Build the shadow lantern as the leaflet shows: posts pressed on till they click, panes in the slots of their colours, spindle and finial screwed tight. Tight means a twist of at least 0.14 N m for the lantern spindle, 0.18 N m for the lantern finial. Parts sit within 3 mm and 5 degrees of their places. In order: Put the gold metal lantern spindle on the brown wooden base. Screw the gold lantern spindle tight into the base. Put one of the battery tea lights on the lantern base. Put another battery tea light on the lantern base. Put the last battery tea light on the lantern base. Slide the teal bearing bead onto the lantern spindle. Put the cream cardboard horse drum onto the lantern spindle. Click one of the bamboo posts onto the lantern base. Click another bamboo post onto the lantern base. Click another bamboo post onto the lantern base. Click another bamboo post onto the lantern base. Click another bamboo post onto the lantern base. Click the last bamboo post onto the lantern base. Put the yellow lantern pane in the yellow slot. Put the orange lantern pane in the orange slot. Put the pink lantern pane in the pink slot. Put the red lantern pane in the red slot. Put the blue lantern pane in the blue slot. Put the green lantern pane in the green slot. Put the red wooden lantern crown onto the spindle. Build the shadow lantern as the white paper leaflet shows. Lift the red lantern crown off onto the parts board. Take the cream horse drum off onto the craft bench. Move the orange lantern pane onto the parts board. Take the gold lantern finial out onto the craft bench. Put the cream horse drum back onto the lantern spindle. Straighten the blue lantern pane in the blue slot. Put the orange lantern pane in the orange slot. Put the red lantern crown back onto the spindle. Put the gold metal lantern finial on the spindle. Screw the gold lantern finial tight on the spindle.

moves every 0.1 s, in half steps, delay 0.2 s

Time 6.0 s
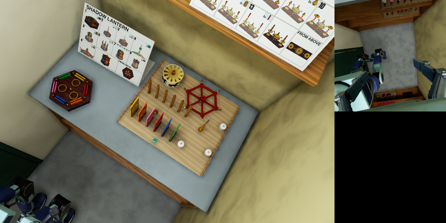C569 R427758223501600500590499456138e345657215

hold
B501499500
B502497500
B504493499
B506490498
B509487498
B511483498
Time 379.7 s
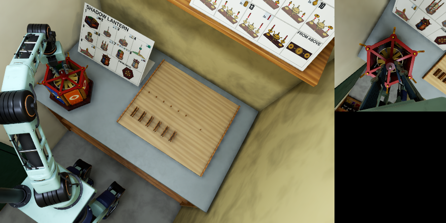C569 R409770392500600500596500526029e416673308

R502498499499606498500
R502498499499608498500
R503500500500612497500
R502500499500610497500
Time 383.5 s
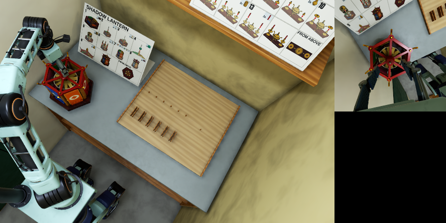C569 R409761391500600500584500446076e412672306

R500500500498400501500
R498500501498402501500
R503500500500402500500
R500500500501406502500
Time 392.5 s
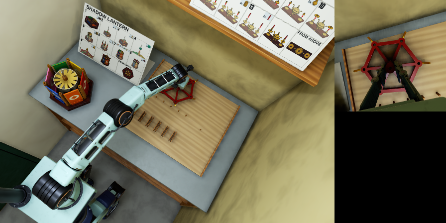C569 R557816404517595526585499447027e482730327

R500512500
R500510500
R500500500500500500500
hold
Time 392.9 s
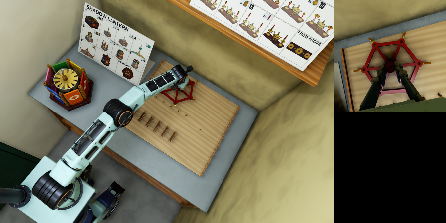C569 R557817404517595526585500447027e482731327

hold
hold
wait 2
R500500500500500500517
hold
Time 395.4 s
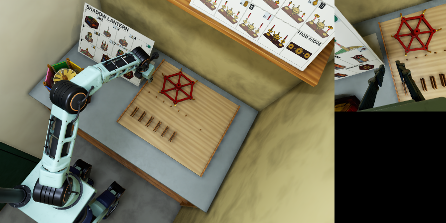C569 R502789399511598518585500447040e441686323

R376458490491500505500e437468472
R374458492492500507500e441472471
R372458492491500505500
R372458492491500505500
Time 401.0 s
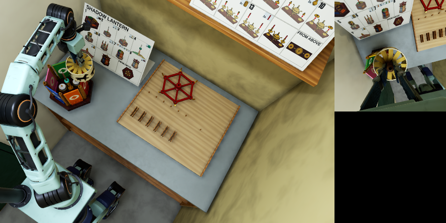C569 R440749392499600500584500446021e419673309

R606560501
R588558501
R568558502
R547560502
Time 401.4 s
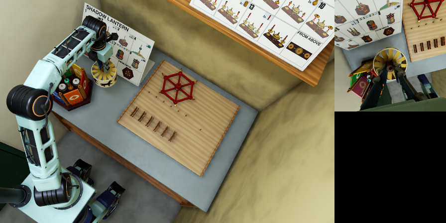C569 R464762393500600499584500446021e428678316

R533562501
R516564500
R504564499e497518518
R500564500e496520520
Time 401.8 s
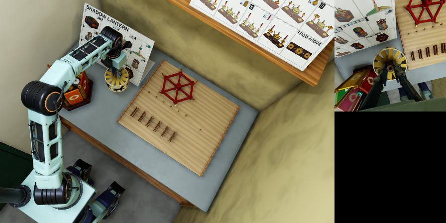C569 R474776393500600499584500446021e432682321

R500564500e500520518
R502566499e503522519
R500562500e503522519
R500554500e503520516
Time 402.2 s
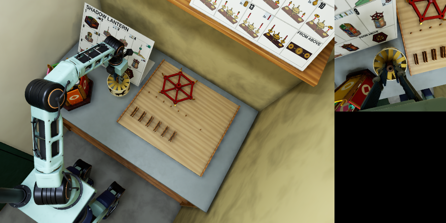C569 R474791393500600500584500446021e431687325

R500546500e503516513
R500526500e502510509
R500508500
hold
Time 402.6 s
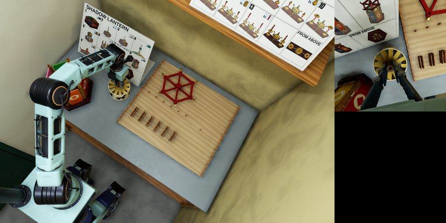C569 R474802393500600500584500446021e432691328

hold
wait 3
R500502500500498500500
R500506500
R500510500
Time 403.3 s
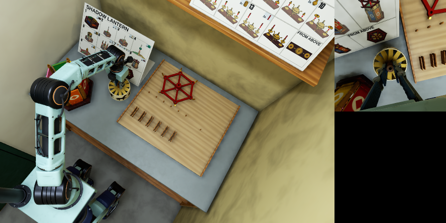C569 R474802393500600500584500446021e432691328

R500510500
R500510500
R500510500
R500510500
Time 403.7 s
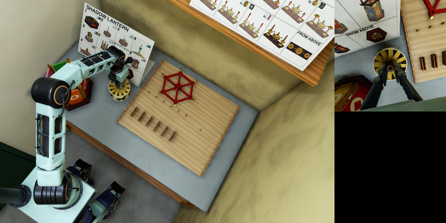C569 R474804393500600500585500447021e432692329

R500500500
hold
hold
hold
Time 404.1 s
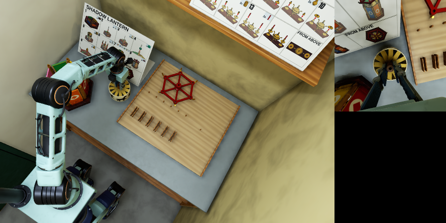C569 R474805393500600500585500447021e432692329

hold
hold
R500500500500500500516
hold
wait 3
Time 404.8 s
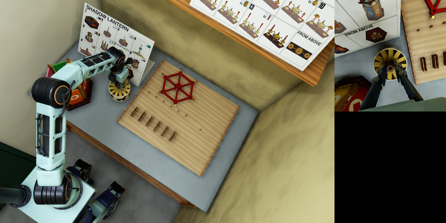C569 R474805393500600500585500447036e432692329

hold
R500468500
R496434498
R481414493500504500500
R460412487498510501490
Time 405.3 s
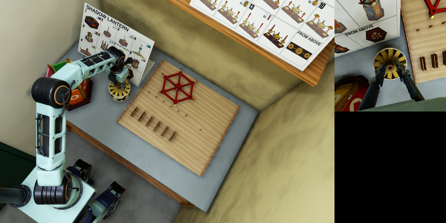C569 R474800393500600500585500447037e432689326

R435424477498518501500
R413442469500524500500
R395450464500528500500
R391454462497530500500
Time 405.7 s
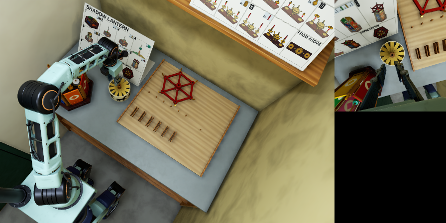C569 R463783389500600500579501439027e423678315

R390454460497532500500e448466439
R387456460498532501500e452468435
R391460462498528501500
R405472466497526500500
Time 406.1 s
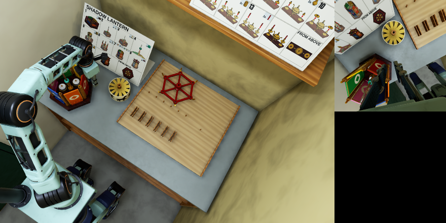C569 R439772381500600501563501422027e412669301

R429500476497520500500
R454528484498512501500
R477542491498506501500
R493544498
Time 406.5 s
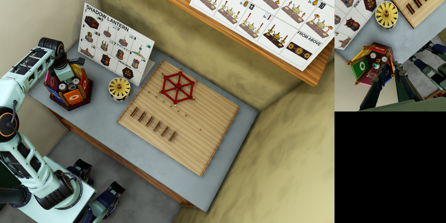C569 R420769374500600500548500412027e407666293

R500528500
R500510500501500502500
hold
hold
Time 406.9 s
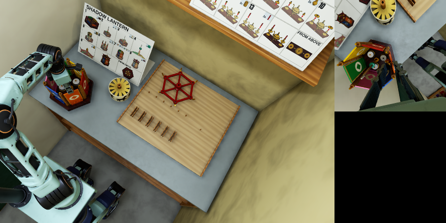C569 R418777373500600500547500412027e406667295

hold
hold
hold
R502522499499500498500
R502544499
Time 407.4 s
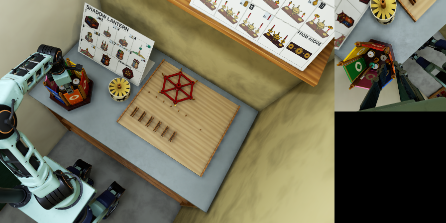C569 R418776373499600500547501412027e406667295

R500550500
R502542499
R502526499502502499500
hold
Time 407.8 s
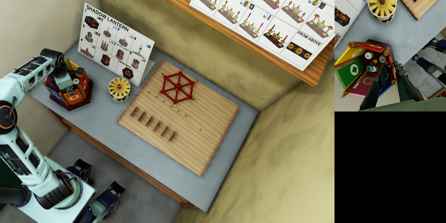C569 R418786373500600499547500412027e405670300

hold
R500498500500500500473
hold
R500500500
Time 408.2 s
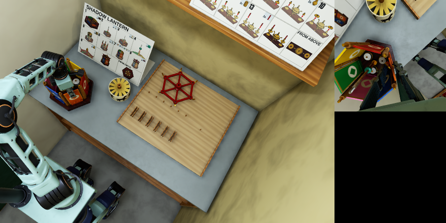C569 R418787373500600500546500411024e404670300

hold
hold
hold
hold
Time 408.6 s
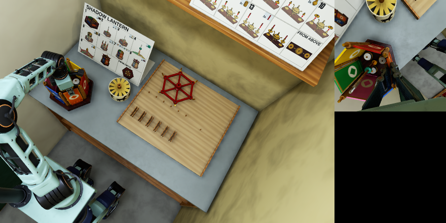C569 R418787373500600500546500411004e404670300

hold
R500490500
R500478500
R500466500
R500458500
R500430500
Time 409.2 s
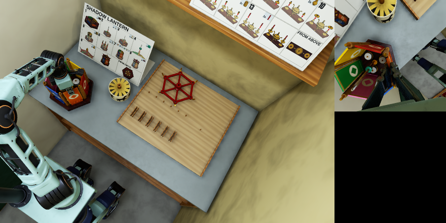C569 R418784373500600500546500411004e405669298

R498404501e511480464
R500392500e514480464
R500394500e516482470
R500390500e516486476
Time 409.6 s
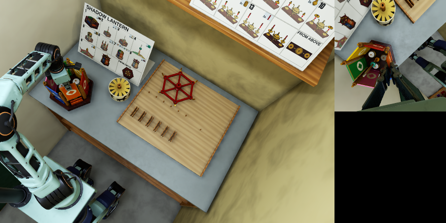C569 R418767373500600501546500411004e408665290

R506400500498498501500
R539438496498490501500
R579486490498484501500
R606520488498480501500
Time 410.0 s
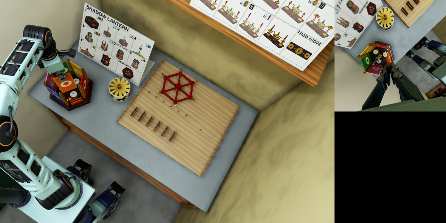C569 R420744373500600501547501412004e413662286

R617536486500478500500
R619540485502476499500
R620540484502476499500
R619540485500476497500e523512533
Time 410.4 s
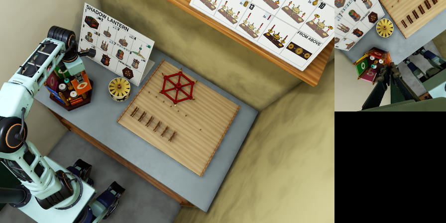C569 R444749370499600500561500421004e419662288

R620540487500476497500e524516540
R620540487502476499500e534518542
R620540484502476499500e542520543
R606544485502478499500e541522541
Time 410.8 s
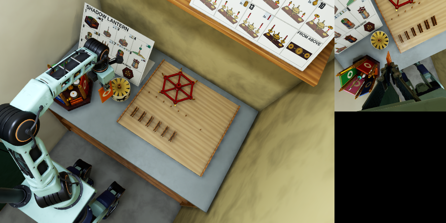C569 R470758367500600500574500433004e426665297

R587546488502482499500
R566550491500486497500
R543554495500490497500
R521560497
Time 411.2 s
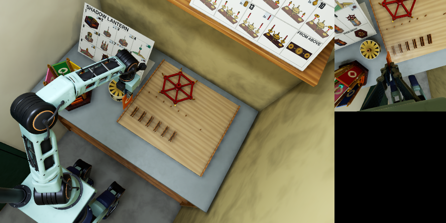C569 R492768364499600500584501445004e435670306

R506562500
R500554500
R499544498
R499524498
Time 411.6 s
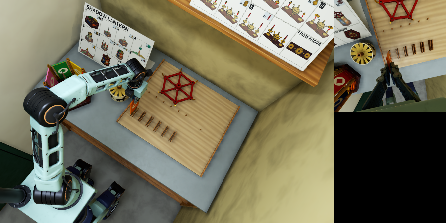C569 R497781363500600500585500448004e438674311

R500508500
hold
hold
hold
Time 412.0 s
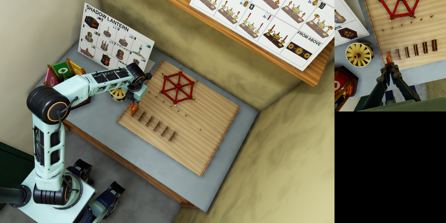C569 R497786363500600500585500448004e438675312

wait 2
R500502500
R497506500
R497510500501500502500
R498510501
R500510500
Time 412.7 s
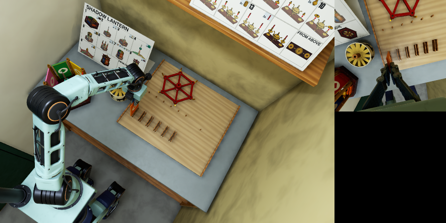C569 R496787363500600500585500448004e438675312

R500510500
R500512500
R500512500
R500512500
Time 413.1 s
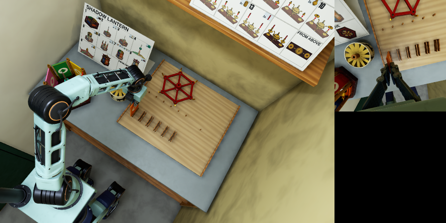C569 R496789363500600501585500448004e439676313

R500510500
R500510500
R500510500
R500508500
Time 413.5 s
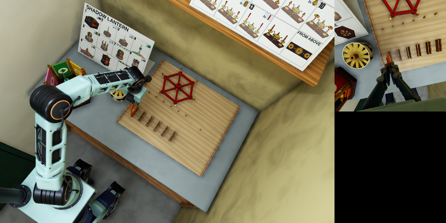C569 R496792363500600501585500448004e439677314

R500500500
hold
hold
hold
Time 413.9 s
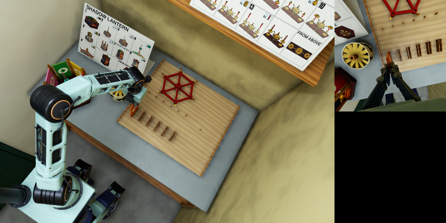C569 R496792363500600501585500448004e439677314

hold
hold
R500500500500500500514
R500500500500500500511
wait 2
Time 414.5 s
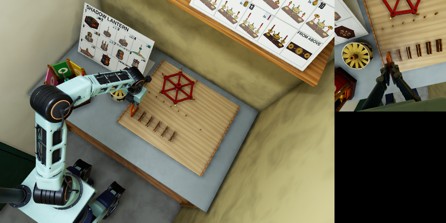C569 R496792363500600501585500448016e439677314

hold
hold
R500466500
R497428500
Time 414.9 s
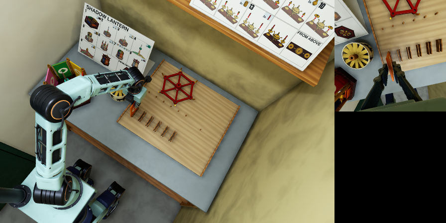C569 R496792363500600501585500448017e439677314

R484404503
R467404505498502501517
R441426508
R417452513497504503500
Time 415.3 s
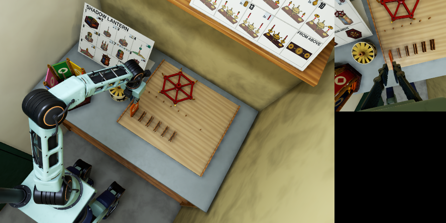C569 R493774364500600501585501447018e436670306

R390478516497506503500
R372496517495506504500e451488479
R365506518497506505500
R362508521497506505500
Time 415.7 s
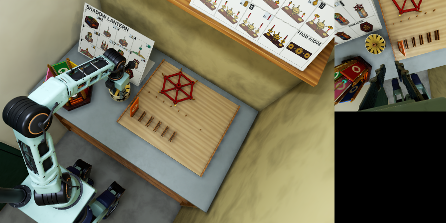C569 R470767367498600499583501444034e426666299

R364506519497506505500
R364506519497508505500
R368508518498508504500
R375512517498506504500e460508503
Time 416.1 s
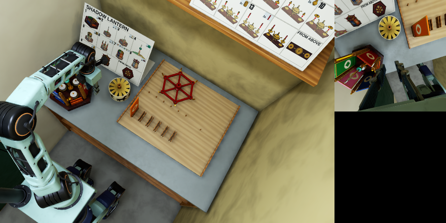C569 R440769371495600497580502440034e418665296

R395518513498504504500e462512508
R413528512498504504500
R437538509
R458550507500502503500
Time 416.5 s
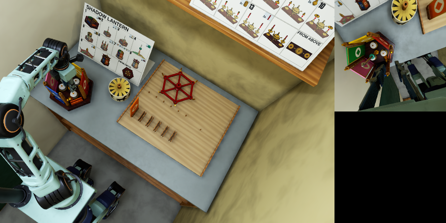C569 R415773374493600496577503437034e409667297

R479560503
R494564502
R500566500
R502566499501500502500
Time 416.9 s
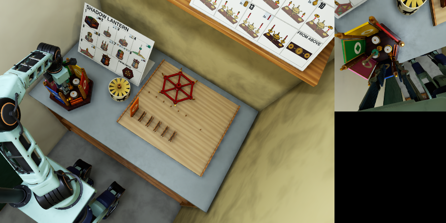C569 R409785375492600495577503436034e406671303

R500558500
R500548500
R500530500
hold
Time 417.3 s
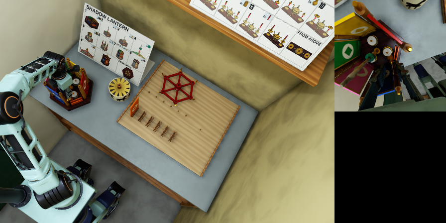C569 R409798375491600496577504436034e405676309

hold
hold
hold
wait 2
R500502500
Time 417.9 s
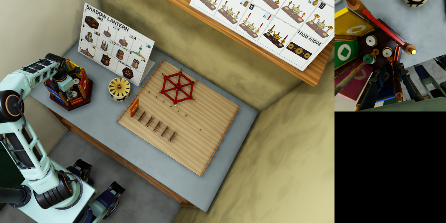C569 R410799375491600496577504436034e405676309

R500504500
R499508498
R499510498
R500510500e491506505
R500512500
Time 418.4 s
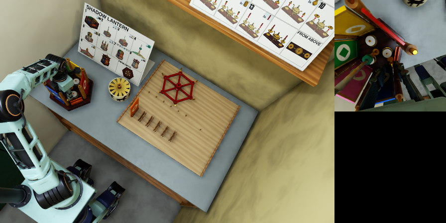C569 R409801375491600496577504436034e405677310

R500512500
R500510500
R500510500
R500512500
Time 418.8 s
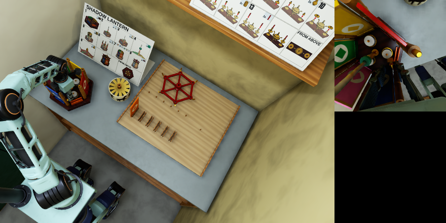C569 R409803375491600496577504436034e404678311

R502512499
R502510499
R500510500
R498512501
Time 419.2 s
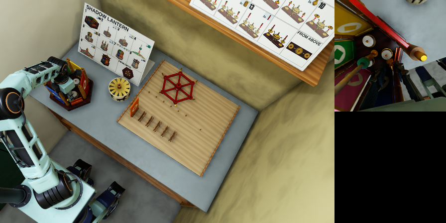C569 R410806375491600496577504436034e404679312

R498512501
R500510500
R500510500
R500512500
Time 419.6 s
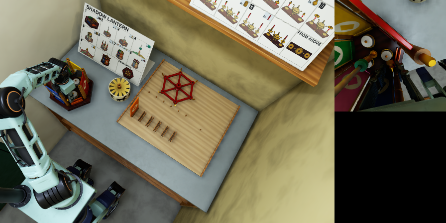C569 R409808375491600496577504436034e403680313

R500510500
R500506500
R500502500
R500502500
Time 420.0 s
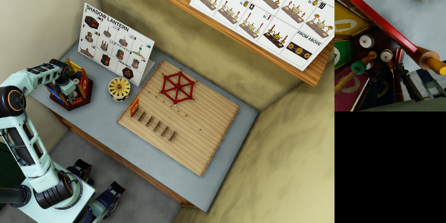C569 R409811375491600496577504436034e403681315

R500504500
R500504500
R500504500
hold
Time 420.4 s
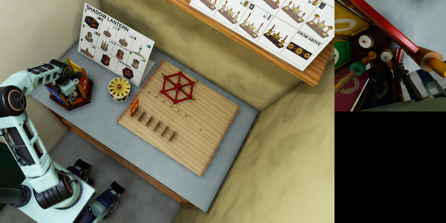C569 R409811375491600496577504436034e403681315

R500500500
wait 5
R500500500500500500466
hold
hold
hold
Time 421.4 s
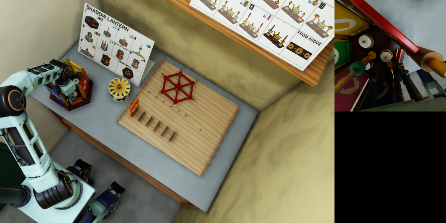C569 R410811375491600496577504436029e403681315

hold
hold
R503494500
R503488500
R503482500
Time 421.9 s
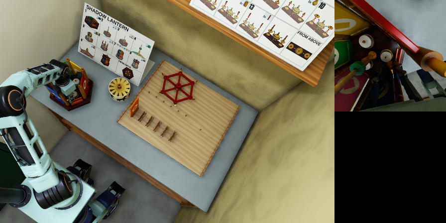C569 R409811375491600496577504436025e403681315

R500476500
R500472500
R503470500
R504468502
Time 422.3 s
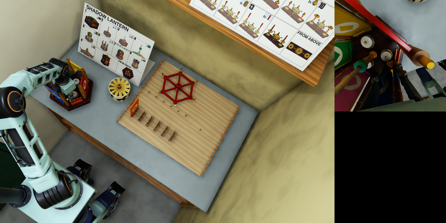C569 R410807375491600496577504436025e404679312

R507470499
R518474500
R530482495
R535488486
